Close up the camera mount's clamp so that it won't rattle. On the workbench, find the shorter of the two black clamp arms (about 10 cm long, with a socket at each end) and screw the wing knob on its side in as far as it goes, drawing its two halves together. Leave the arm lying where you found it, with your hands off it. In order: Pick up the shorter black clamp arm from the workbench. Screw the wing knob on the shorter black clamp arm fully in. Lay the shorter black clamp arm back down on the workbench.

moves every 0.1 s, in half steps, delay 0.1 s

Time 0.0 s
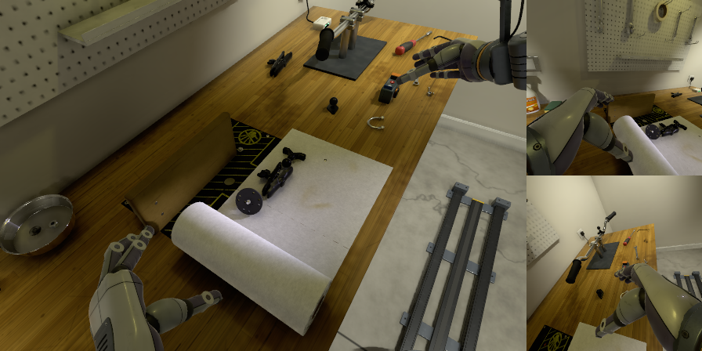C549 R569580388429557542557511581096t515488623i521606624m504606625r487607622l472604602e665534365 L467584287522565573576535445096t515512623i521394624m504394625r487393622l472396602e503632206

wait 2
Ri501500500r500489501l500498501
Ri502500500m501500500r500458494l502476507
Rm502500500r502436467l506446496
Rr503448447l507438468
Ri501500500r502475456l504461454
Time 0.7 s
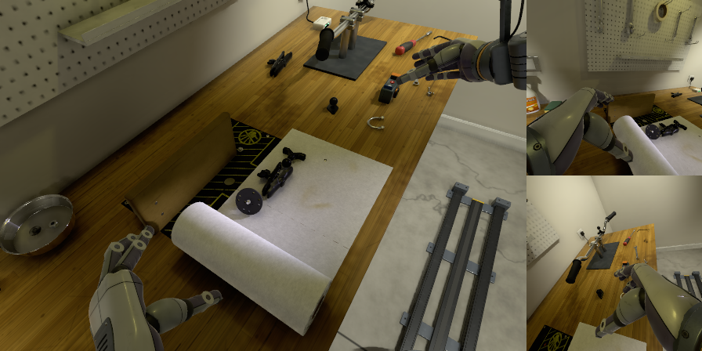C549 R569580388429557542557511582096t515488623i523605624m505606625r488564614l474578609e665534365 L467584287522565573576535445096t515512623i521394624m504394625r487393622l472396602e503632206

Rl502488462
hold
Rr500501495l501501494
Rl500500498 Lt507496501i500497499m500499500
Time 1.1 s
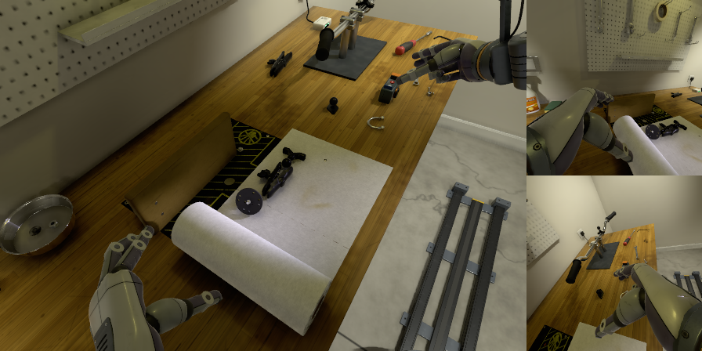C549 R569580388429557542557511581096t515488623i524605624m506606625r490539571l479539562e665534365 L467584287522565573576535445096t515512623i521394624m504394625r487393622l472396602e503632206

Lt537474501i501491496m500491499r500496499
Lt558443487i503475486m500478495r499487495l497496497
Lt551418467i505469479m500461482r497472485l494491493
Lt512411453i505470475m500464479r496469480l490484486
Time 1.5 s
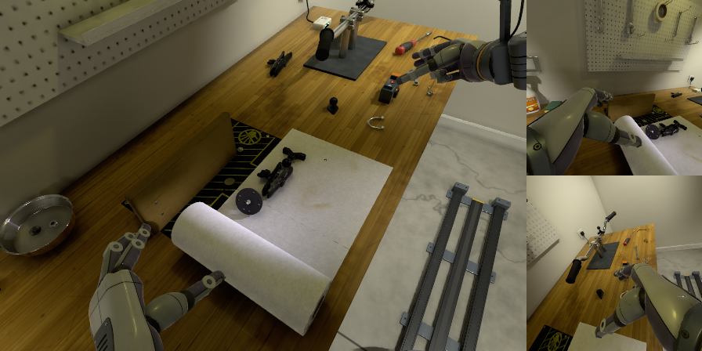C549 R569580388429557542557511582096t515488623i524605624m506606625r490540566l478539560e665534365 L467584287522565573576535445090t551490624i522386620m504384624r487388620l471395602e503632206

Lt487437463i503485485m501480487r496478484l491484485
Lt479467481i501496496m501493493r498491492l494492492
Lt488490496i499502502m500501500l497497497
Lt494506506i493524518m499526516r500512509l499501500
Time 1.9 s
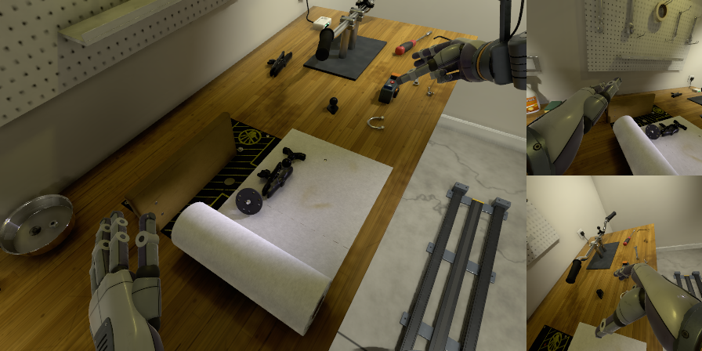C549 R569580388429557542557511582096t515488623i524605624m506606625r490540566l478539560e665534365 L467584287522565573576535445030t562400576i526360601m505350605r483358601l462382591e503632206

Lt491521512i490558527m499572516r502550520l502523512
Lt481535511i492580520m501598482r505590499l511563506
Lt467542500i498568506m503577454r507586460l515576477
Lt464543496i501535498m502535454r506551446l512554458
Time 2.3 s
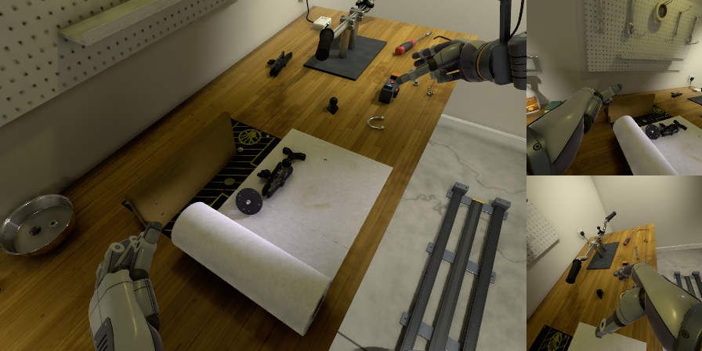C549 R569580388429557542557511582096t515488623i524605624m506606625r490540566l478539560e665534365 L467584287522565573576535445000t558411585i516412628m504421621r484409620l466409605e503632206

Lt468542496i501513498m501507478l507519465
Lt469542491m500501494l504501485
Rt500501500i500499500m500499500 Lt472540492l501500495
R486506498501490496500t500512501i500485501m500488500 Lt472540491l500499496
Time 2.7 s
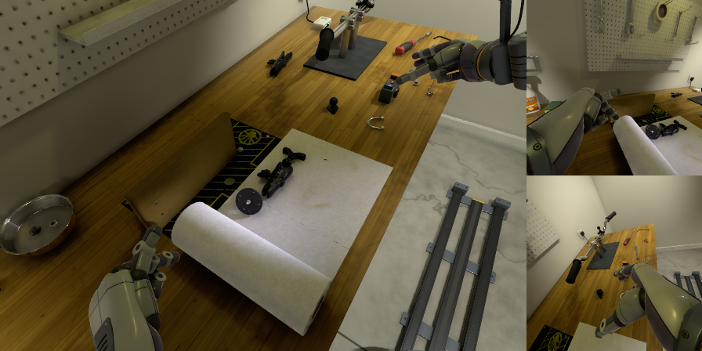C549 R569580388429557542557511582096t515488623i524605624m506606625r490540566l478539560e665534365 L467584287522565573576535445000t551413591i515440627m506456575r490460567l478462564e503632206

R464518494504476493500i500485501 Lt483541486i501505499
R450526494505468489500t500514501i500487500m500488500 Lt488533494i501506498
R444526493506464487500t500512500i500489500m500488500
R444526493506464487500t500513500i500490500m500488500 Lt493510499
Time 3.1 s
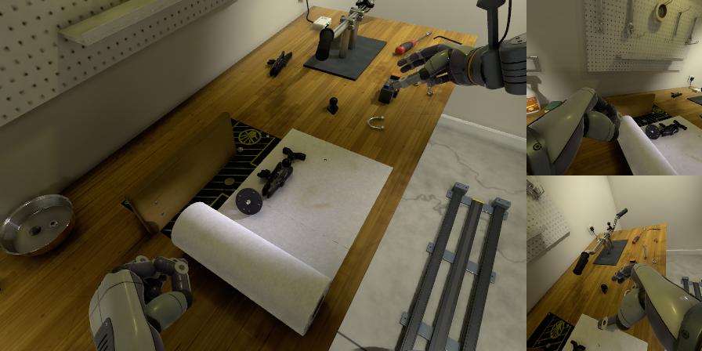C549 R562583387427560533545507589077t515500624i524590625m506594625r490540566l478539560e662533366 L467584287522565573576535445000t531443583i518457623m506456575r490460566l478461560e503632206

R446526491506464487500t500506500i500495500m500489500 Lt493509498i499495502
R444526491506464487500t500505500i500496500m501495500 Lt493510499
R444524493506464487500t500503500m500499500 Lt493509498i499495503
R444526493506464487500t501515499i500492500m500495499r500500498l501500498 Lt493509499i499493503
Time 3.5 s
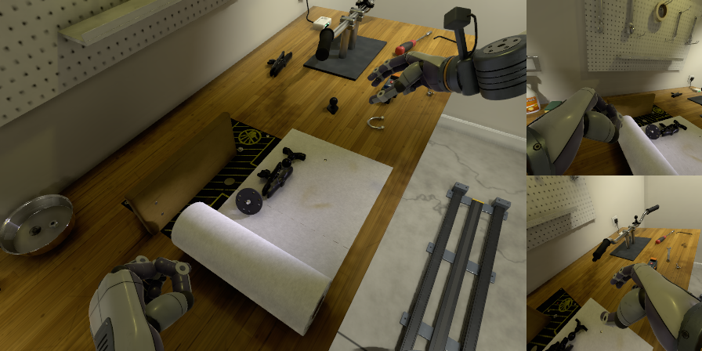C549 R550589384427566516521499598056t515511624i524582625m506581625r490540566l478539560e656532368 L467584287522565573576535445000t531444583i519463620m506456575r490460566l478461560e503632206

R444526493505464489500t500505500i500497500m500496500r500500499l501500500 Lt493509498i499492503
R444526493505464489500t501514498i499493499m500491498r500500497l500500498 Li499492503
R444526493506464487500t499494500i500504500m500502500r500500501l500500501 Li498490504
R444524493506464487500 Li498490504
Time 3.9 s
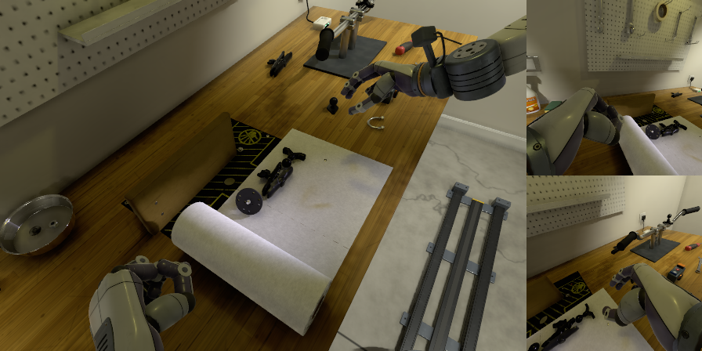C549 R538595382431573500495495600041t516521624i523576625m506576625r490540565l479539559e647530370 L467584287522565573576535445000t531447583i519462621m506456575r490460566l478461560e503632206

R442524490503464488500m500505501 Li498490504
R442524490503464488500 Li498490504
R442526492506464487500e445500506
R442526492506464487500e449512511
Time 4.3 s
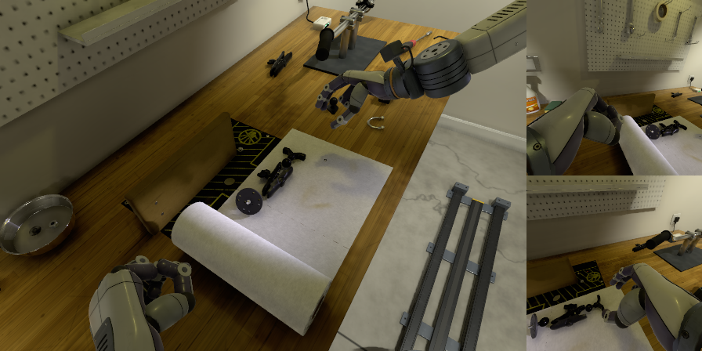C549 R527601380440579486468493595050t515515624i524580625m506580625r490540566l479539559e636527370 L467584287522565573576535445000t531447583i519462621m506456575r490460566l478461560e503632206

R442528492505464489500e447518510
R442532490505464489500e442518509
R445538487506466487500e437514503
R451550482505466489500e436522505
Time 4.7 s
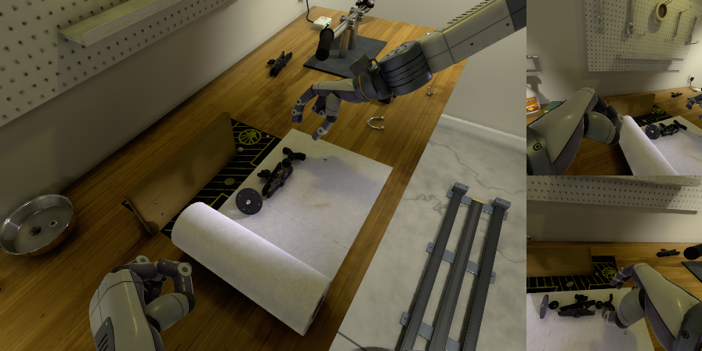C549 R514609377455585474441494581051t515514624i524580625m506580625r490540566l479539559e621531372 L467584287522565573576535445000t531447583i519462621m506456575r490460566l478461560e503632206

R458564478505468489500e442540513
R472554482504476493500e461540514
R488526492e485522508
Re499506502
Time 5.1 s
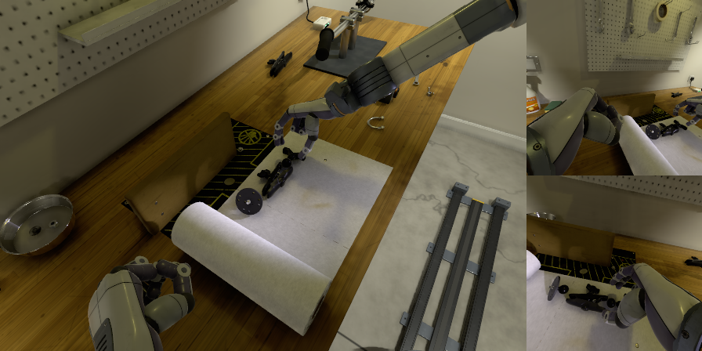C549 R506620373467589468426497567051t515514624i524580625m506580625r490540566l479539560e612537374 L466584287522565573576535445000t531447583i519462621m506456575r490460566l478461560e503632206

hold
hold
R493526496501500498500
R488550491
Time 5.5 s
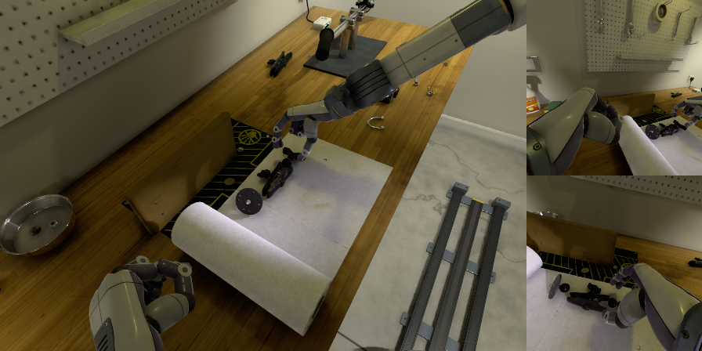C549 R506620373467589469426496567051t515514624i524580625m506580625r490540566l479539559e611538374 L467584287522565573576535445000t531447583i519462621m506456575r490460566l478461560e503632206

R485554488
R485544488
R489534489
R492526492
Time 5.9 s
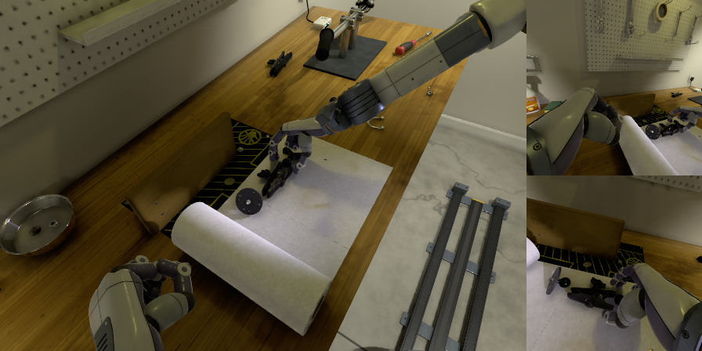C549 R503630371468589469426497567051t515514624i524580625m506580625r490540566l479539559e608546376 L467584287522565573576535445000t531447583i519462621m506456575r490460566l478461560e503632206

R495514496
hold
hold
hold
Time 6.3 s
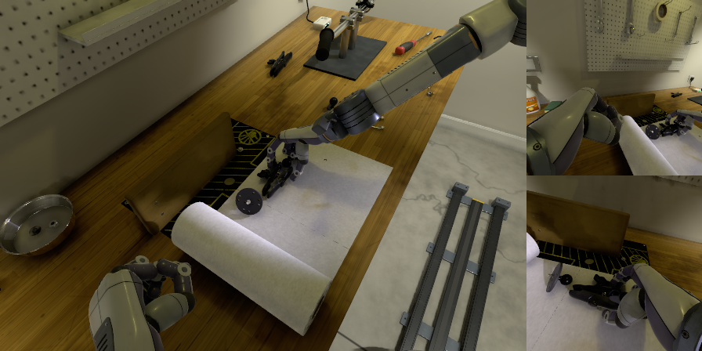C549 R502633369468589469426497567051t515514624i524580625m506580625r490540566l479539559e607549377 L467584287522565573576535445000t531447583i519462621m506456575r490460566l478461560e503632206

Rt500506500i500495500m500495500
hold
Ri500495500m500495500
Rt500504500i500495500m500495500
Rt500499500i500495500m501500500
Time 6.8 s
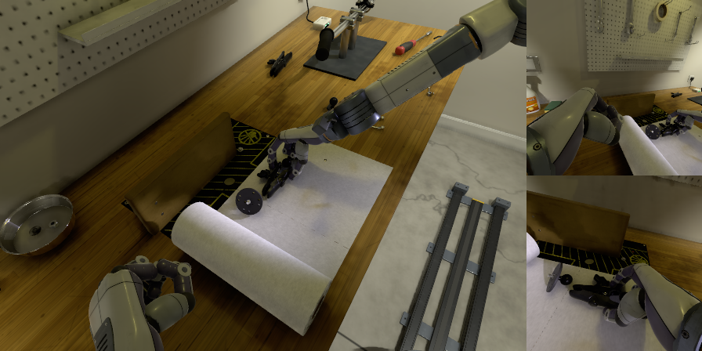C549 R502633369468589469426497567041t515519624i524575625m506575625r490540566l479539559e607549377 L467584287522565573576535445000t531447583i519462621m506456575r490460566l478461560e503632206

Ri500495500m500501500
Ri500495500
Rt501507499i500497499m500496499
Rt502522496i499492498m500490497r500500497l500500498
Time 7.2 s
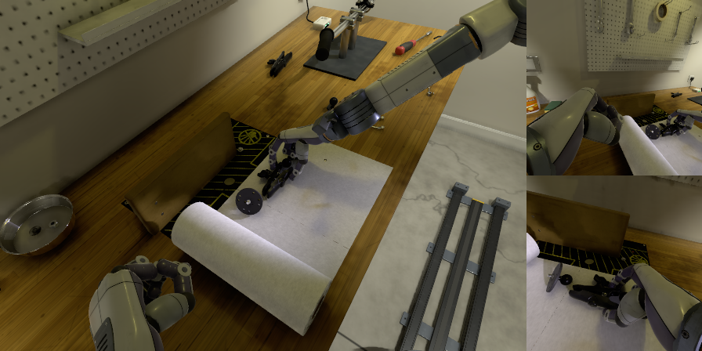C549 R502633369468589469426497567041t515517624i524570626m506576625r490540566l479539559e607549377 L467584287522565573576535445000t531447583i519462621m506456575r490460566l478461560e503632206

Rt503532491i498487496m500485495l501500497
Rt503530491i498486496r500500497
R500498500t502519494i498485496m499489497r500500497l501501497 L501500502
R500482500t502515496m499491498r500500497 L509500519495504488500
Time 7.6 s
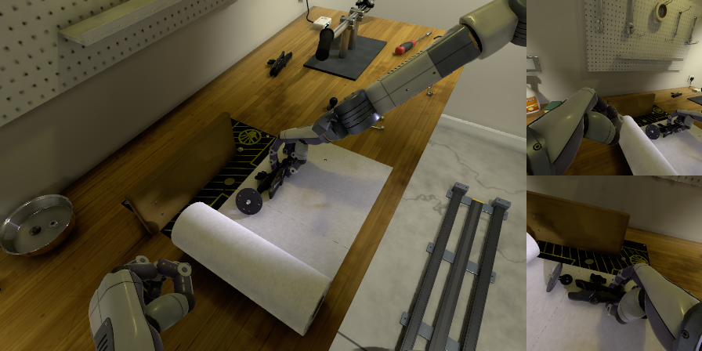C549 R502633369468589469426497567023t515530622i523568625m507568623r490540563l479539557e607549377 L467584287522565573576535445000t531447583i519462621m506456575r490460566l478461560e503632206

R500462500i499485496r500500497l500500498 L521502543486508475500
R501448496499498502500t502517495r500500497l500500498 L530502558482508468500
R507444491501496502500t502519494i499488497m500494499l500500498 L531502560480508468500
R515438477500490506500t503523492i498487496m500493498r500501497l500501498 L533500561480510466500
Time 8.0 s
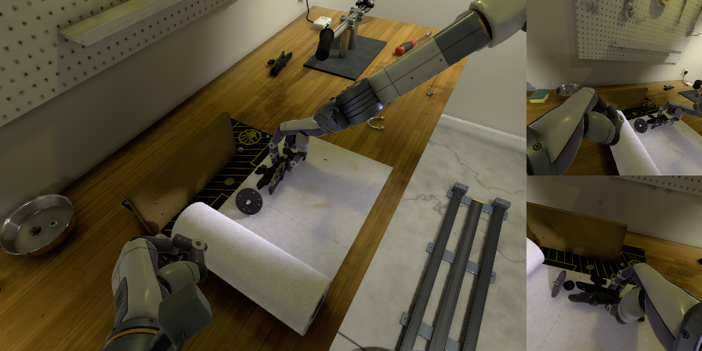C549 R503625369467589468425496567023t514528624i524565625m506565623r490540560l479540554e608543375 L472584296538566565578516439000t531447583i519462621m506456575r490460566l478461560e499628212

R524438465501482511500t503526490i498485495m500491497l500501498 L531502560482510466500
R531438455502476515500t504529489i498483494m500489496 L531502562482510468500
R535442449502474517500r500501499l500501499 L533504563482510468500
R535444447501472519500t504531488i498480493m499486495l500501499 L533504561482508468500
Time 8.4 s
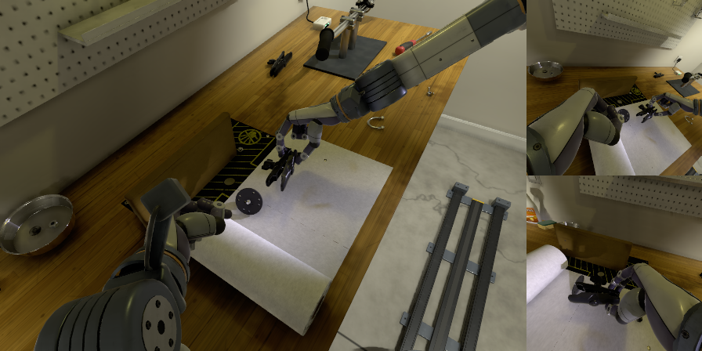C549 R508612361464587465418488556022t514528623i523565625m506566624r490541557l478541552e616537374 L479585308558563552573488433000t531447583i519462621m506456575r490460566l478461560e496620224

R536446446501472519500r500501499 L531504560482508466500e492462543
R535446447502472517500 L531504560482510466500e484454527
R536446446502472517500 L532504558482510466500e483450524
R534446445502472517500t506533487m500487496r499502499 L530504558482508468500e486450527
